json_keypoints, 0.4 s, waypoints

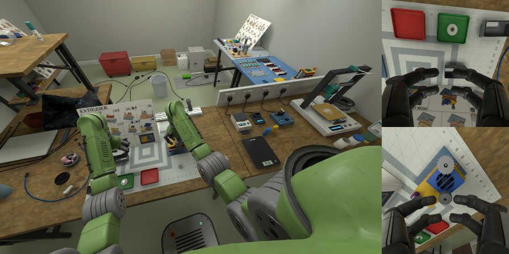R 530 -55 109, -10 11 -99, -73 -68 0, 28, tips 18 -23 130, 18 22 130, -18 14 128, -18 -15 128. L 538 249 137, 0 0 -100, 2 100 0, 22, tips 18 19 131, 18 -19 130, -18 -19 130, -18 18 130. Base. Camera 107 -22 779, 60 -19 -78, -29 -96 0
{"right": {"points": [541.7, -67.7, 228.0, 547.7, -38.5, 109.3, 512.4, -71.5, 109.3], "thumb": [18.2, -22.6, 130.5], "index": [18.4, 21.7, 130.3], "middle": [-18.4, 14.5, 127.6], "ring": [-18.4, -14.7, 127.6]}, "left": {"points": [538.2, 249.0, 257.2, 538.6, 270.2, 137.2, 537.9, 228.0, 137.2], "thumb": [18.4, 19.2, 130.5], "index": [18.4, -19.0, 130.2], "middle": [-18.4, -19.0, 130.2], "ring": [-18.4, 18.4, 130.1]}, "base": [0.0, 0.0, 0.000]}

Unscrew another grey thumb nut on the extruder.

{"right": {"points": [542.2, -67.7, 228.4, 570.0, -56.0, 109.7, 523.0, -44.8, 109.7], "thumb": [18.3, -23.0, 130.5], "index": [18.4, 22.4, 130.3], "middle": [-18.4, 21.3, 130.3], "ring": [-18.4, -21.4, 130.5]}, "left": {"points": [538.2, 249.0, 257.2, 538.6, 270.3, 137.2, 537.9, 228.0, 137.2], "thumb": [18.4, 18.9, 129.9], "index": [18.4, -18.6, 130.2], "middle": [-18.4, -18.6, 130.2], "ring": [-18.4, 18.6, 130.2]}}
